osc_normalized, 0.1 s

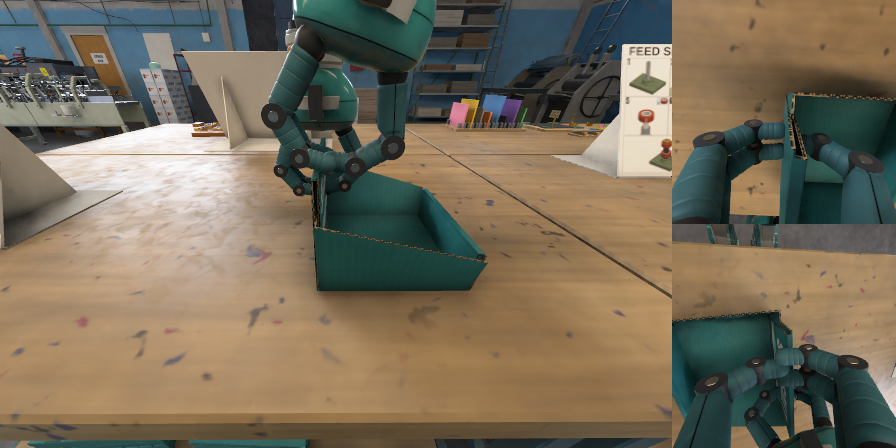R 391 12 997, 1 27 -96, -1 96 27, 0, tips 0 -4 126, 12 0 125, -12 0 125. L 488 21 935, 0 0 -100, 1 -100 0, 1, tips 0 13 129, 12 -6 128, -12 -6 128. Base. Head 0 32. Camera 195 1 1067, 85 0 -53, 0 -100 0

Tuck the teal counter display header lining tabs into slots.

[0.000, -0.005, -0.006, 0.000, 0.000, 0.000, 1.00, 0.000, -0.006, 0.006, 0.000, 0.009, 0.005, 0.000, 0.011, 0.009, 0.000, 0.000, 0.000, 0.000, 0.000, 0.000, 1.00, 0.000, 0.000, 0.000, 0.000, 0.000, 0.000, 0.000, 0.000, 0.000, 0.000, 0.000, 0.000, 0.000, 0.000]
